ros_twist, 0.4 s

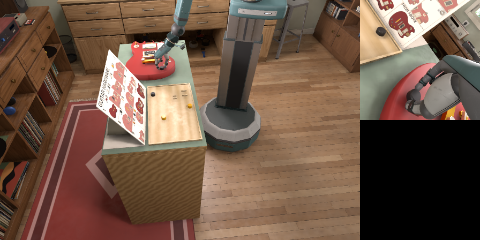R 408 -450 923, 0 -4 -100, 62 -78 3, 14, tips 17 26 124, 16 66 126, 7 45 63. Base. Camera 1562 -25 1728, -67 -19 -72, -25 97 -2

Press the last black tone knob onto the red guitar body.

twist: {linear: {x: 0.000, y: 0.000, z: 0.000}, angular: {x: 0.00, y: 0.00, z: 0.00}}
gripper: {position: 0.019}
thumb: {thumb_x: -0.003, thumb_y: 0.000, thumb_z: 0.000}
index: {index_x: -0.002, index_y: 0.003, index_z: 0.000}
middle: {middle_x: -0.002, middle_y: -0.003, middle_z: 0.025}
cmd_vel: {linear: {x: 0.000, y: 0.000}, angular: {z: 0.000}}
